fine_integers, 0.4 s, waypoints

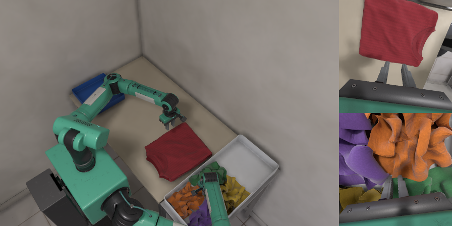R 513 -297 18, -1 1 -100, 1 100 1, 12. L 560 69 254, 0 0 -100, -100 0 0, 30. Base. Camera -27 -627 1543, 39 47 -79, 76 -64 0
51344,-29682,1839,-124,-31354,-124,1232,55966,6855,25398,-22183,22238,-32,3012,0,0,0

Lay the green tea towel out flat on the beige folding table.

51269,-30293,1835,-123,-31366,-109,529,55961,6829,25398,-22187,22242,-41,3012,16,-5,-2
